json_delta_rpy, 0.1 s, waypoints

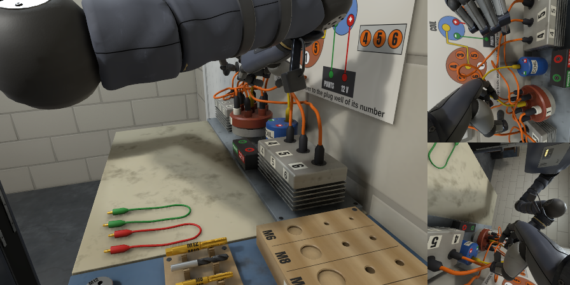R 595 -192 209, 49 58 -65, -76 64 0, 12, tips 17 28 106, 17 66 108, 6 44 74, -10 40 66, -21 39 60. L 591 -17 219, 35 60 -72, -86 52 1, 14, tips 17 -26 107, 17 -67 108, 6 -44 74, -10 -41 67, -22 -39 59. Base. Camera 372 -721 321, 17 91 -37, 98 -21 -6

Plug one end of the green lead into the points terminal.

{"right": {"position": {"x": -0.3, "y": -0.7, "z": -0.2}, "rotation": {"roll": 0.1, "pitch": 0.0, "yaw": -0.4}, "thumb": {"thumb_x": 0.2, "thumb_y": -0.6, "thumb_z": 0.2}, "index": {"index_x": -0.4, "index_y": 0.4, "index_z": -0.1}, "middle": {"middle_x": 0.3, "middle_y": 0.2, "middle_z": -0.6}, "ring": {"ring_x": 0.0, "ring_y": 0.1, "ring_z": -0.3}, "little": {"little_x": 0.2, "little_y": 0.2, "little_z": -0.1}}, "left": {"position": {"x": -20.7, "y": -20.0, "z": 18.0}, "rotation": {"roll": 0.4, "pitch": -0.1, "yaw": 0.0}, "grip": 0.14, "thumb": {"thumb_x": 0.2, "thumb_y": 0.0, "thumb_z": 0.1}, "index": {"index_x": -0.3, "index_y": -0.6, "index_z": -0.4}, "middle": {"middle_x": 0.0, "middle_y": -0.1, "middle_z": 0.2}, "ring": {"ring_x": 0.0, "ring_y": 0.3, "ring_z": -0.5}, "little": {"little_x": 0.4, "little_y": -0.2, "little_z": 0.0}}}
